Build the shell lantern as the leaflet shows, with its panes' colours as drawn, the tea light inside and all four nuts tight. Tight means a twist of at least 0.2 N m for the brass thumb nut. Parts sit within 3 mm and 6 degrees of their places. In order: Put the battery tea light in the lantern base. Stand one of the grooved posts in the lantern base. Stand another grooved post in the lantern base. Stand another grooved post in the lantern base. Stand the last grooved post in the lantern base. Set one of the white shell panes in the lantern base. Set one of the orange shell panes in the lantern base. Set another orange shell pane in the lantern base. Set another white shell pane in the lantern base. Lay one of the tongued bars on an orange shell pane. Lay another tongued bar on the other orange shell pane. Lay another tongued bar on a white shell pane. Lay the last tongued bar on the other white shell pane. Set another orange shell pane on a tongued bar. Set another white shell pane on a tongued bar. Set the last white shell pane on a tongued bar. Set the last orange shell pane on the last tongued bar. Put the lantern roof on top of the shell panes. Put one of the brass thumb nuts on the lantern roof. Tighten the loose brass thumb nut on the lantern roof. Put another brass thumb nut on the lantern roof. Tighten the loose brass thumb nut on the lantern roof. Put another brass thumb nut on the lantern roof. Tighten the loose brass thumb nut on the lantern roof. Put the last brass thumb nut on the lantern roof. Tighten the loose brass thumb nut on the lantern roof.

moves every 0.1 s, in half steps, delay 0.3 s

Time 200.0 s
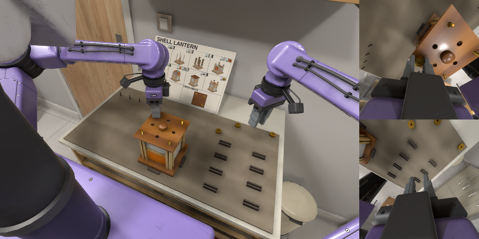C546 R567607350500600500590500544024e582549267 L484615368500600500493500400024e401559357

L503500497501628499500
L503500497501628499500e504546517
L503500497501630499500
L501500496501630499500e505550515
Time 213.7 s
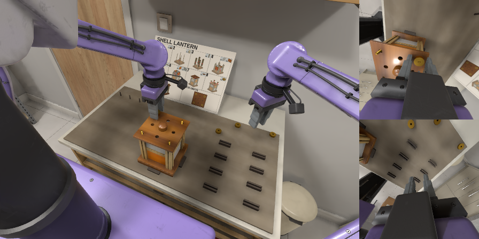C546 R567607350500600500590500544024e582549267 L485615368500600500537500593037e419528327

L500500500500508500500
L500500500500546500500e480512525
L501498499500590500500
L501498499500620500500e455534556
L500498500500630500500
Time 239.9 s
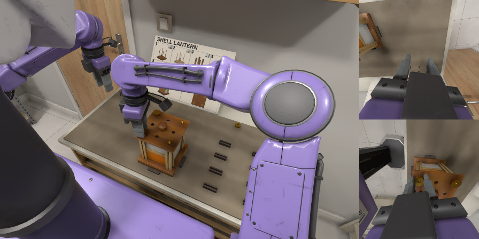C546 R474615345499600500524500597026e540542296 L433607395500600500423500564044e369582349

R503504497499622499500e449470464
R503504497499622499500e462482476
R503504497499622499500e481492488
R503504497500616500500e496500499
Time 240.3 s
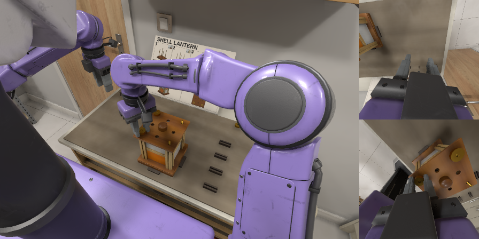C546 R474615345499600500585501553026e532535289 L433607395500600500423500564044e369582349

R501504499500580500500
hold
R501504499500512500500
hold
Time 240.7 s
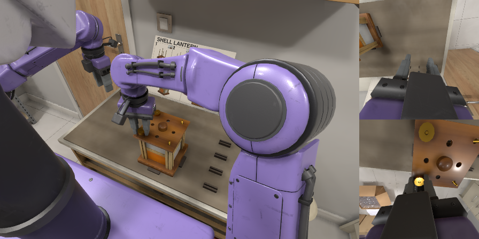C546 R474615345500600501598501479026e527533286 L433607395500600500423500564044e369582349

hold
R501504499499500499515
R501504499499500499511
hold
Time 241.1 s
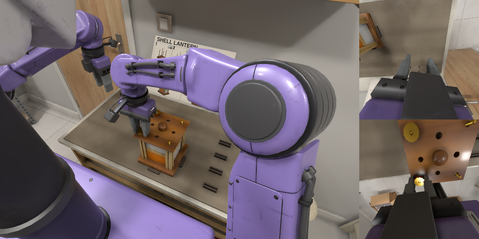C546 R474615345500600501593501463026e527533285 L433607395500600500423500564044e369582349

hold
R499500499501492501500e512502505
R500500497500456500500e528510517
R501500499500416500500
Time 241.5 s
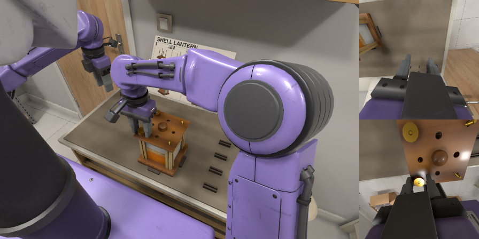C546 R474615345500600500593500463037e526533286 L433607395500600500423500564044e369582349

R501500501500388500500
R501500501499380501500e549536539
R500500500500378500500
R499500499500378500500e544544540
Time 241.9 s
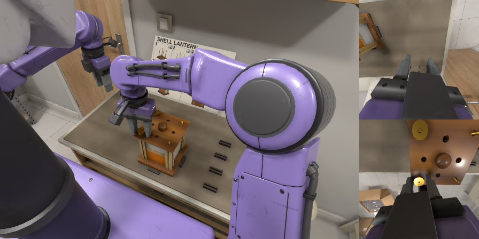C546 R474615345500600500599500486037e530535288 L433607395500600500423500564044e369582349

R500500500500378500500
R500500500500378500500e537552539
R501500501500378500500
R500500500500378500500
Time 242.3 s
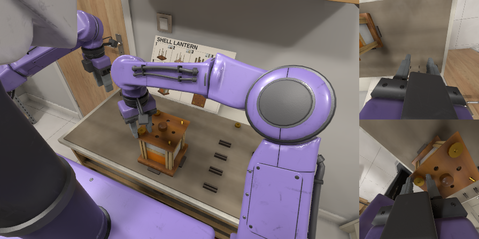C546 R474615345500600500580500560037e539541295 L433607395500600500423500564044e369582349

R500500500500378500500e524554533
R499502499500378500500
R500502500500378500500e520560532
R500500500500378500500
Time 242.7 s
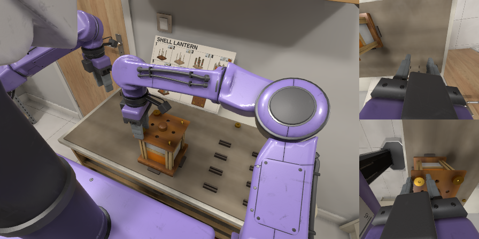C546 R474615345500600499514501599037e545550302 L433607395500600500423500564044e369582349

R500500500500378500500e511562526
R500500500500378500500
R500502500500378500500e507564522
R500500500500378500500
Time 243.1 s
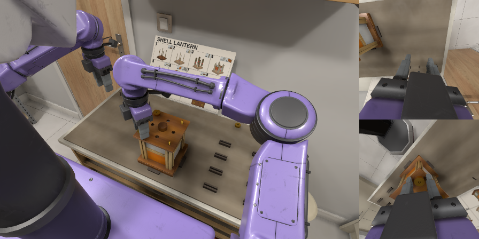C546 R474615345500600499440501580037e549561307 L433607395500600500423500564044e369582349

R499502499500378500500e498564520
R499500499500378500500
R499500499500378500500
R500500500501378501500e491562513
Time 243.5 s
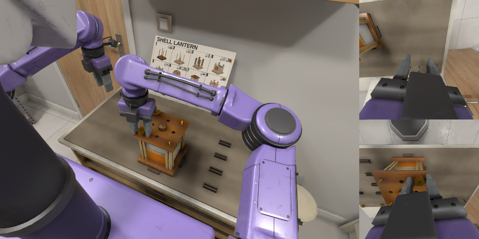C546 R474615346500600499401501514037e550572312 L433607395500600500423500564044e369582349

R501500499501378501500
R501500499500378500500e492536506
R501500501500378500500e494516503
R500500500500378500500e496508502
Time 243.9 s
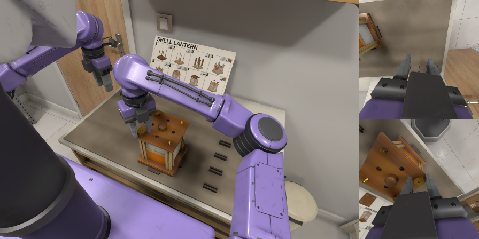C546 R474615345500600500420500440037e549583314 L433607395500600500423500564044e369582349

R500500500500376500500
R499500499500384500500
R500500500500420500500
hold
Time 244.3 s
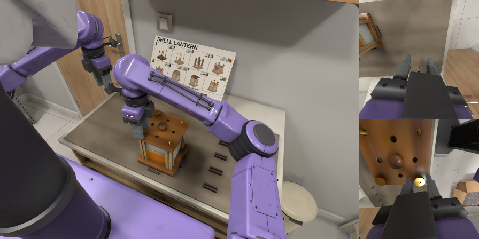C546 R474615346500600500485500401037e547588315 L433607395500600500423500564044e369582349

hold
R500500500500500500463
hold
hold
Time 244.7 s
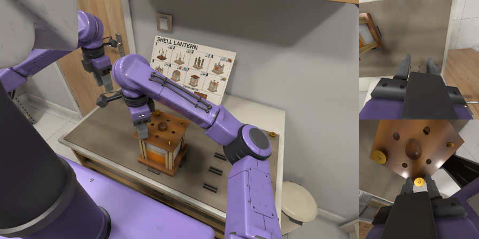C546 R474615345500600500539500408037e546593316 L433607395500600500423500564044e369582349

hold
R500500500500508500500
R500500500500544500500
R500500500500584500500
R500500500500612500500e514452494
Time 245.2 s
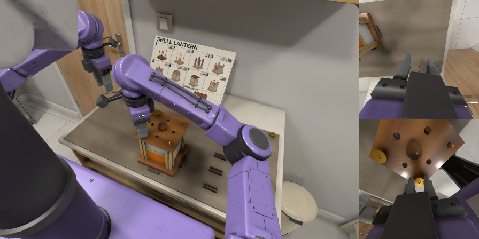C546 R474615345500600500539500408026e546593316 L433607395500600500423500564044e369582349

R500500500500622500500
R500500500500624500500e512444490
R500500500500622500500
R500500500499622499500e506438484
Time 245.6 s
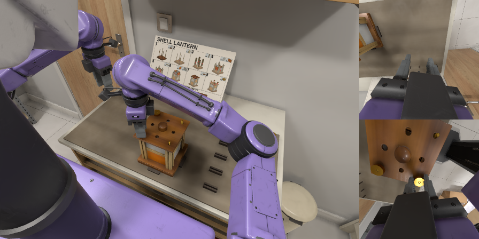C546 R474615345500600500497500400026e548587315 L433607395500600500423500564044e369582349

R501500499499622499500
R501500499499622499500e501442482
R501500499500622500500
R501500499500622500500e495442479
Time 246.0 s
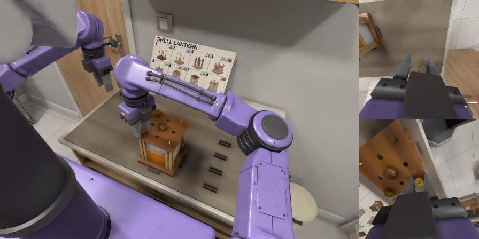C546 R474615345500600500427500431026e550577313 L433607395500600500423500564044e369582349

R501500499500622500500
R501500499500622500500e487442475
R501500499500624500500
R500500500500624500500e480446471
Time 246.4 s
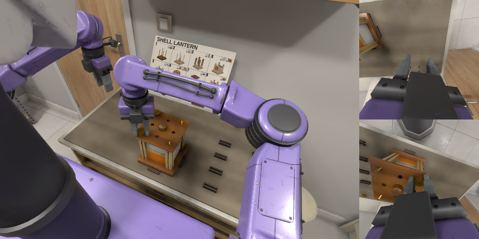C546 R474615345500600500400500503026e550565309 L433607395500600500423500564044e369582349

R500500500500622500500
R500500500500622500500
R500500500500622500500e470448467
R500500500500622500500
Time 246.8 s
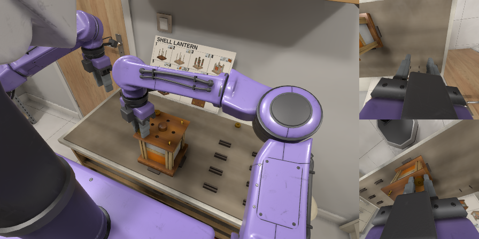C546 R474615345500600500432500573026e547554304 L433607395500600500423500564044e369582349

R500500500500622500500
R500498500500622500500e460456464
R500498500500622500500
R500498500500622500500
